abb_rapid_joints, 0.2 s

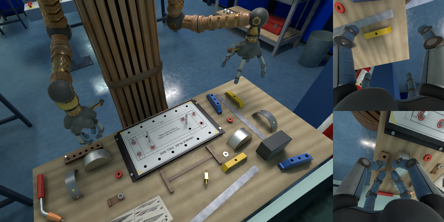R joints -8 -40 20 127 13 -89 22, 236 -352 126, 0 1 -100, 87 -50 0, 29, tips 0 -24 179, 25 0 179, 0 24 179, -24 0 179. L joints -7 -22 46 120 16 -104 -3, 283 521 174, 0 0 -100, -87 -50 0, 195, tips 0 110 179, 110 0 179, 0 -110 179, -110 0 179. Torso joints 694. Base. Camera 839 -232 813, -60 28 -75, 48 87 -6
T_ROB_R: MoveAbsJ [-8.1,-39.9,19.9,127.4,13.0,-89.2,22.2], vmax, fine, tool0;
T_ROB_R: g_MoveTo 28.5;
T_ROB_R: Set_thumb [0.0,-24.2,178.6];
T_ROB_R: Set_index [24.6,0.5,179.0];
T_ROB_R: Set_middle [-0.1,23.9,178.7];
T_ROB_R: Set_ring [-24.2,-0.3,179.1];
T_ROB_L: MoveAbsJ [-7.4,-22.2,46.3,120.2,16.5,-103.7,-2.7], vmax, fine, tool0;
T_ROB_L: g_MoveTo 195.4;
T_ROB_L: Set_thumb [0.0,109.8,178.8];
T_ROB_L: Set_index [109.8,0.0,178.8];
T_ROB_L: Set_middle [0.0,-109.8,178.8];
T_ROB_L: Set_ring [-109.8,0.0,178.8];
Set_torso [694.2];
Set_base [0.0,0.0,0.0];

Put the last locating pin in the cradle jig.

T_ROB_R: MoveAbsJ [-6.0,-38.5,27.2,124.9,16.5,-89.5,20.8], vmax, fine, tool0;
T_ROB_R: g_MoveTo 28.6;
T_ROB_R: Set_thumb [0.0,-23.5,179.3];
T_ROB_R: Set_index [24.7,0.5,179.0];
T_ROB_R: Set_ring [-24.1,-0.4,179.0];
T_ROB_L: MoveAbsJ [-7.4,-22.2,46.3,120.3,16.5,-103.8,-2.7], vmax, fine, tool0;
T_ROB_L: Set_index [109.9,0.0,178.8];
